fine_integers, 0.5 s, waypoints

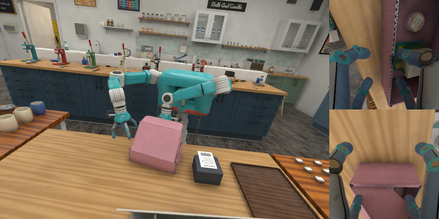R 568 -243 917, 1 22 -97, -69 70 15, 115, tips 0 -66 124, 65 0 123, 0 63 124, -63 0 124. L 466 -60 892, 31 0 -95, 68 70 22, 59, tips 0 36 123, 36 0 123, 0 -36 123, -37 0 123. Base. Camera 1190 99 1387, -89 -20 -41, -26 96 9
56790,-24251,91664,-11303,28112,3116,11535,0,-6571,12364,6505,0,12312,0,6304,12373,-6323,0,12408,46564,-5962,89230,11041,26233,1760,5872,0,3594,12325,3640,0,12292,0,-3618,12285,-3665,0,12334,0,0,0

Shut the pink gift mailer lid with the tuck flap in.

59113,-24300,96388,-11180,27745,3532,8818,0,-5049,12279,4947,0,12310,0,4862,12301,-4808,0,12334,46208,-5931,89323,11062,26273,1744,5901,0,3619,12330,3674,0,12298,0,-3653,12291,-3639,0,12333,7,0,0
